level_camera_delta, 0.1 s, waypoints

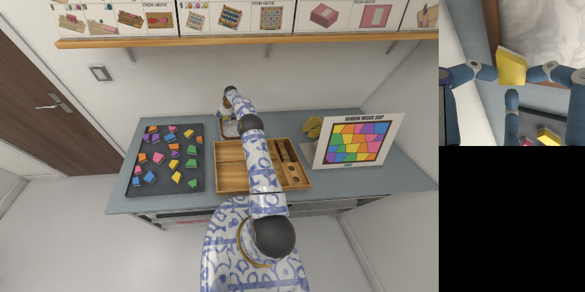R 30 687 769, -12 95 27, -45 19 -87, 31, tips 0 -27 133, 23 15 133, -15 8 129. Base. Camera 745, 0 79 61, 100 0 0

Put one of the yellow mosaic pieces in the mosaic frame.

R500508500500500500486t500508495i492490494m499501500 B500501500
